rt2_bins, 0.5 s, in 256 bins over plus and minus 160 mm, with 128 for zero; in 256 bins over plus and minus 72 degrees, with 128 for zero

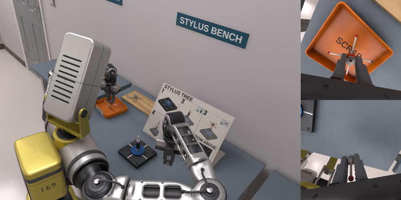R 363 -151 187, 0 0 -100, 65 -76 0, 15. L 434 496 68, 0 0 -100, 52 -86 0, 21. Base. Camera -114 -633 927, 50 66 -56, 82 -56 7

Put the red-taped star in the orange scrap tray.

0 128 128 128 128 128 128 255 129 130 102 128 128 128 255 128 128 128
